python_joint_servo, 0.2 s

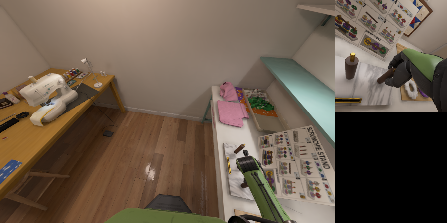R joints -14 34 106 -109 119, 281 -433 865, 0 -1 -100, -43 -90 1, 29, tips 15 25 125, 24 70 125, 6 68 125, -10 43 56. Torso joints 827. Base. Head 5 48. Camera 129 6 1581, 67 6 -74, 9 -100 0
arm.servo_j([-0.246, 0.585, 1.847, -1.904, 2.071])
arm.gripper.move(0.029)
arm.move_thumb(0.015, 0.025, 0.125)
arm.move_index(0.024, 0.070, 0.125)
arm.move_middle(0.006, 0.068, 0.125)
arm.move_ring(-0.010, 0.043, 0.056)
torso.move(0.827)
base.move(0.000, 0.000, 0.000)
head.move(0.086, 0.837)

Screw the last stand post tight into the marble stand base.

arm.servo_j([-0.247, 0.586, 1.848, -1.904, 2.070])
arm.gripper.move(0.039)
arm.move_thumb(0.016, 0.019, 0.125)
arm.move_index(0.024, 0.074, 0.125)
arm.move_middle(0.006, 0.073, 0.125)
arm.move_ring(-0.010, 0.041, 0.063)
head.move(0.087, 0.840)
